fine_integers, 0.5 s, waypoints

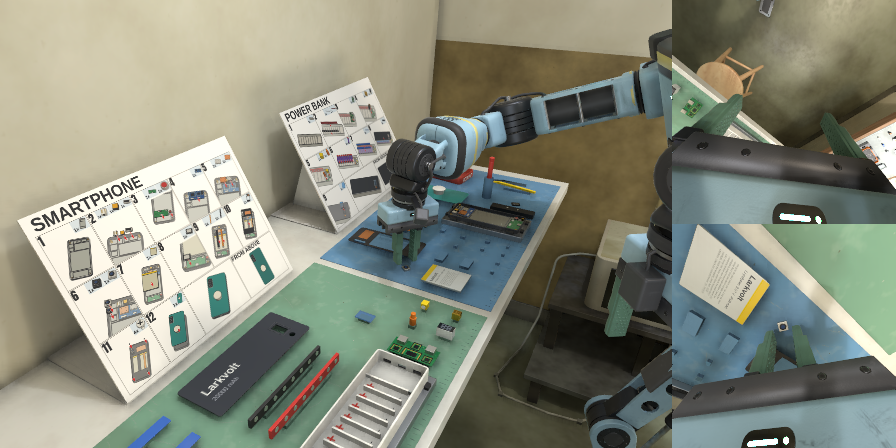R 555 -96 852, -1 0 -100, 85 52 -1, 24. L 290 390 1041, 0 0 -100, -25 97 0, 110. Base. Camera 529 855 1418, 16 -87 -46, -98 -17 0
55492,-9628,85155,-15327,-27391,94,2421,28999,38956,104059,4029,-31122,-33,11000,0,0,0

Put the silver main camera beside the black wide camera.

55359,-9593,83558,-15352,-27460,-30,2421,28998,38919,104084,4033,-31124,-27,11000,-2,-10,1
